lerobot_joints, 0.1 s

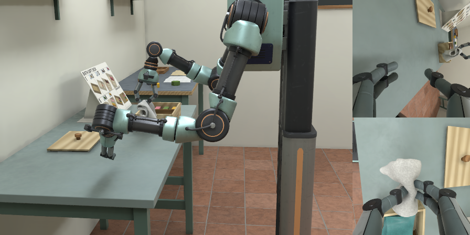R joints 14 25 108 36 -107 8, 503 -309 166, 20 16 -97, 98 4 21, 8, tips 0 -14 144, 12 12 146, -12 12 146. L joints 13 14 86 66 -88 84, 521 141 111, 15 -79 -60, -21 -61 76, 50, tips 0 34 146, 12 -33 147, -12 -33 147. Torso joints 800. Base. Camera 110 1551 563, 13 -96 -24, -99 -13 -2
{"right_j1.pos": 14.1, "right_j2.pos": 25.5, "right_j3.pos": 108.4, "right_j4.pos": 36.3, "right_j5.pos": -107.1, "right_j6.pos": 8.5, "right_grip.pos": 7, "right_thumb_x.pos": 0.0, "right_thumb_y.pos": -13.7, "right_thumb_z.pos": 144.1, "right_index_x.pos": 11.5, "right_index_y.pos": 11.7, "right_index_z.pos": 146.0, "right_middle_x.pos": -11.5, "right_middle_y.pos": 11.6, "right_middle_z.pos": 145.6, "left_j1.pos": 12.9, "left_j2.pos": 13.7, "left_j3.pos": 85.7, "left_j4.pos": 66.0, "left_j5.pos": -87.6, "left_j6.pos": 83.9, "left_grip.pos": 40, "left_thumb_x.pos": 0.0, "left_thumb_y.pos": 34.2, "left_thumb_z.pos": 145.6, "left_index_x.pos": 11.5, "left_index_y.pos": -32.9, "left_index_z.pos": 146.8, "left_middle_x.pos": -11.5, "left_middle_y.pos": -33.1, "left_middle_z.pos": 146.8, "t1.pos": 800.2, "forward.pos": 0.0, "left.pos": 0.0, "turn_left.pos": 0.0}

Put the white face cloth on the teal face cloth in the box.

{"right_j1.pos": 14.0, "right_j2.pos": 25.4, "right_j3.pos": 108.4, "right_j4.pos": 36.6, "right_j5.pos": -107.0, "right_j6.pos": -0.1, "right_grip.pos": 0, "right_thumb_x.pos": 0.0, "right_thumb_y.pos": 4.7, "right_thumb_z.pos": 135.2, "right_index_x.pos": 11.5, "right_index_y.pos": -3.7, "right_index_z.pos": 139.1, "right_middle_x.pos": -11.5, "right_middle_y.pos": -1.5, "right_middle_z.pos": 140.3, "left_j1.pos": 12.9, "left_j2.pos": 13.7, "left_j3.pos": 85.7, "left_j4.pos": 66.0, "left_j5.pos": -87.6, "left_j6.pos": 83.9, "left_grip.pos": 40, "left_thumb_x.pos": 0.0, "left_thumb_y.pos": 34.9, "left_thumb_z.pos": 145.6, "left_index_x.pos": 11.5, "left_index_y.pos": -32.5, "left_index_z.pos": 146.7, "left_middle_x.pos": -11.5, "left_middle_y.pos": -32.7, "left_middle_z.pos": 146.7, "t1.pos": 800.2, "forward.pos": -0.1, "left.pos": 0.2, "turn_left.pos": 0.0}
